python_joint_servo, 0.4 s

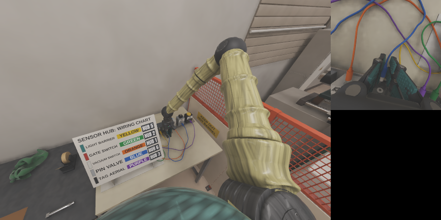R joints 120 33 18 112 -70 -36 50, 632 -295 926, -9 0 -100, 2 100 0, 13. Torso joints 819. Base. Camera 128 -36 1676, 69 -32 -65, -42 -91 0
arm.servo_j([2.090, 0.570, 0.318, 1.948, -1.226, -0.624, 0.879])
arm.gripper.move(0.013)
torso.move(0.819)
base.move(0.000, 0.000, 0.000)

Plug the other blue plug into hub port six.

arm.servo_j([2.079, 0.568, 0.329, 1.925, -1.215, -0.628, 0.865])
arm.gripper.move(0.000)
